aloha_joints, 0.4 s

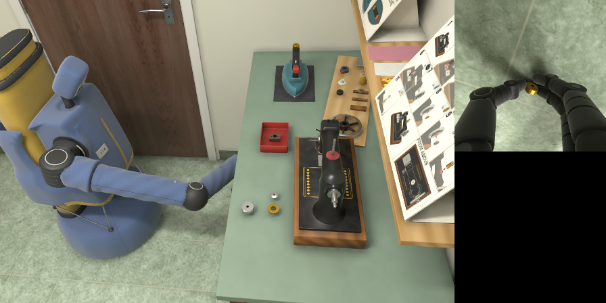R joints 77 0 -110 74 -71 -6 -130, 707 168 23, -4 -4 -100, 43 -90 2, 14, tips 0 -19 174, 15 13 175, -15 23 178. Torso joints 81. Base. Camera 1082 -1147 1801, -21 68 -70, 97 21 -9
[1.343, -0.004, -1.913, 1.299, -1.232, -0.107, -2.265, 0.09, 0.000, -0.019, 0.174, 0.015, 0.013, 0.175, -0.015, 0.023, 0.178, 0.081, 0.000, 0.000, 0.000]

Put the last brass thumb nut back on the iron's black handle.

[1.345, -0.003, -1.912, 1.301, -1.234, -0.106, -2.264, 0.00, 0.000, -0.009, 0.171, 0.015, 0.010, 0.174, -0.015, 0.007, 0.173, 0.081, 0.000, 0.000, 0.000]
